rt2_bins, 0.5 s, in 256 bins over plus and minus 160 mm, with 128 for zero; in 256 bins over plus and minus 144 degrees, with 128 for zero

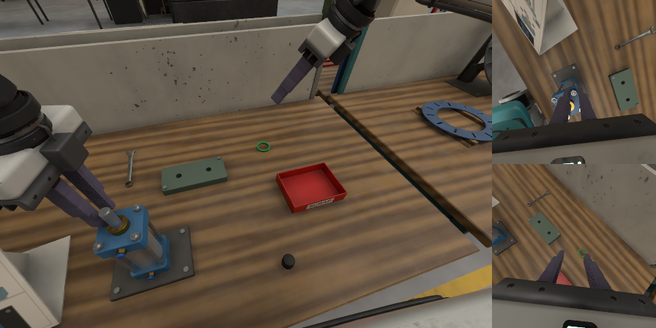R 565 -194 261, 35 35 -87, 71 -71 0, 50. L 362 189 191, 0 -1 -100, 99 -17 0, 20. Base. Camera 147 -16 499, 66 -14 -74, -20 -98 0

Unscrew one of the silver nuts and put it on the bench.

0 128 128 128 128 128 128 155 128 128 132 128 128 110 213 128 128 128
